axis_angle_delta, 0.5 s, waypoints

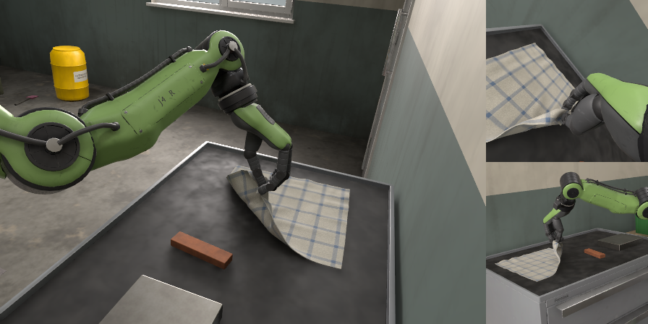R 498 -600 74, -20 2 -98, 17 -98 -5, 0, tips 16 49 119, 22 59 126, 3 55 124, -12 53 122. Camera -32 -738 391, 85 28 -46, 35 -93 8

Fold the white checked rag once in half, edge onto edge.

position: 4.9 -2.8 -0.5; rotation: 0.19 -0.98 0.01 8.7; thumb: 0.4 2.6 -1.5; index: -0.3 -2.6 -1.2; middle: 0.1 -1.0 -0.4; ring: 0.0 -0.1 0.0
